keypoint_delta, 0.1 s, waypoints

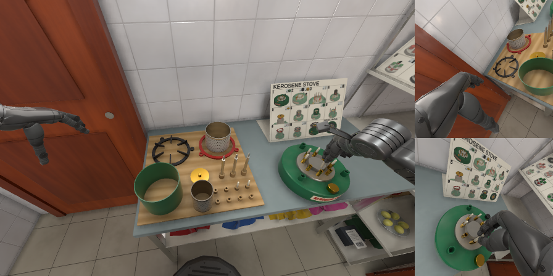R 420 446 343, 0 100 1, 54 0 84, 0, tips 15 41 125, 24 54 126, 6 50 125, -10 41 60, -22 40 55. L -385 319 295, 0 100 1, -34 1 -94, 96, tips 15 12 123, 21 -106 124, 4 -106 125, -13 -107 122, -28 -104 102. Base. Head 5 45. Camera 632, 0 71 71, 100 0 0

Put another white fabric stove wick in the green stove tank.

R545498504495499498505499501t500505499i499497499m499499499r500500500l500500500 L499500501502500498500502499t500500500i500500500 B500501500 E501499
